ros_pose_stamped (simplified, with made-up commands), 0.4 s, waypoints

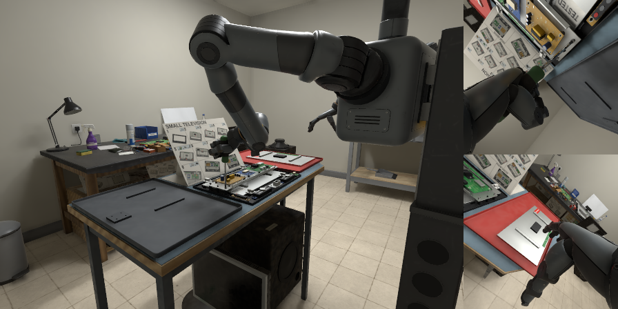R 469 -515 183, 0 0 -100, 98 21 0, 96, tips 17 -26 116, 31 121 114, 6 122 115, -20 122 111. L 551 240 168, 53 80 -27, -68 59 42, 0, tips 23 -35 94, 25 -44 67, 6 -38 65, -13 -36 58. Base. Camera -163 804 370, 70 -68 -22, -70 -72 -1
right_pose: {position: {x: 0.4689, y: -0.5148, z: 0.1829}, orientation: {x: -0.628, y: -0.778, z: -0.001, w: 0.001}}
right_gripper: {position: 0.0960}
right_thumb: {thumb_x: 0.0165, thumb_y: -0.0264, thumb_z: 0.1159}
right_index: {index_x: 0.0307, index_y: 0.1208, index_z: 0.1138}
right_middle: {middle_x: 0.0056, middle_y: 0.1223, middle_z: 0.1150}
right_ring: {ring_x: -0.0195, ring_y: 0.1219, ring_z: 0.1113}
left_pose: {position: {x: 0.5512, y: 0.2402, z: 0.1679}, orientation: {x: -0.210, y: 0.769, z: 0.398, w: 0.454}}
left_gripper: {position: 0.0000}
left_thumb: {thumb_x: 0.0227, thumb_y: -0.0355, thumb_z: 0.0937}
left_index: {index_x: 0.0248, index_y: -0.0438, index_z: 0.0673}
left_middle: {middle_x: 0.0056, middle_y: -0.0385, middle_z: 0.0653}
left_ring: {ring_x: -0.0129, ring_y: -0.0364, ring_z: 0.0582}
base: {forward: 0.0000, left: 0.0000, turn_left: 0.000}

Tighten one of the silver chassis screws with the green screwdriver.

right_pose: {position: {x: 0.4692, y: -0.5149, z: 0.1831}, orientation: {x: -0.628, y: -0.778, z: -0.001, w: 0.000}}
right_thumb: {thumb_x: 0.0163, thumb_y: -0.0298, thumb_z: 0.1141}
right_index: {index_x: 0.0303, index_y: 0.1205, index_z: 0.1144}
right_middle: {middle_x: 0.0056, middle_y: 0.1223, middle_z: 0.1151}
right_ring: {ring_x: -0.0200, ring_y: 0.1217, ring_z: 0.1113}
left_pose: {position: {x: 0.5672, y: 0.2220, z: 0.1658}, orientation: {x: -0.069, y: 0.794, z: 0.314, w: 0.516}}
left_thumb: {thumb_x: 0.0227, thumb_y: -0.0361, thumb_z: 0.0937}
left_index: {index_x: 0.0248, index_y: -0.0451, index_z: 0.0639}
left_middle: {middle_x: 0.0056, middle_y: -0.0406, middle_z: 0.0591}
left_ring: {ring_x: -0.0128, ring_y: -0.0374, ring_z: 0.0563}
